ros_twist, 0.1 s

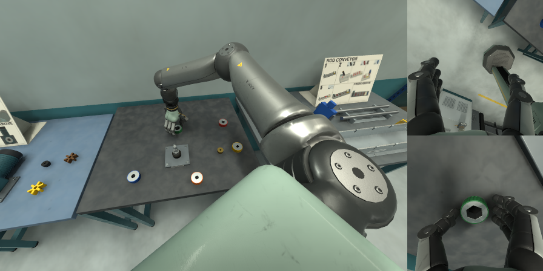R 643 -239 22, 0 0 -100, -37 93 0, 61, tips 0 -38 145, 23 40 146, 0 40 146, -23 40 146. L 344 443 354, 0 0 -100, 0 -100 0, 126, tips 0 76 145, 23 -74 147, 0 -74 147, -23 -74 147. Base. Head -36 50. Camera 117 -44 600, 52 -38 -77, -59 -81 0

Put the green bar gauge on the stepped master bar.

right_twist: {linear: {x: 0.000, y: 0.000, z: 0.000}, angular: {x: 0.00, y: 0.00, z: 0.00}}
right_gripper: {position: 0.055}
right_thumb: {thumb_x: 0.000, thumb_y: 0.032, thumb_z: 0.001}
right_index: {index_x: 0.000, index_y: -0.042, index_z: 0.000}
right_middle: {middle_x: 0.000, middle_y: -0.032, middle_z: 0.000}
right_ring: {ring_x: 0.000, ring_y: -0.042, ring_z: 0.000}
left_twist: {linear: {x: 0.000, y: 0.000, z: 0.000}, angular: {x: 0.00, y: 0.00, z: 0.00}}
left_gripper: {position: 0.126}
left_thumb: {thumb_x: 0.000, thumb_y: 0.000, thumb_z: 0.000}
left_index: {index_x: 0.000, index_y: 0.000, index_z: 0.000}
left_middle: {middle_x: 0.000, middle_y: 0.000, middle_z: 0.000}
left_ring: {ring_x: 0.000, ring_y: 0.000, ring_z: 0.000}
cmd_vel: {linear: {x: 0.000, y: 0.000}, angular: {z: 0.00}}
head: {pan: 0.00, tilt: 0.00}
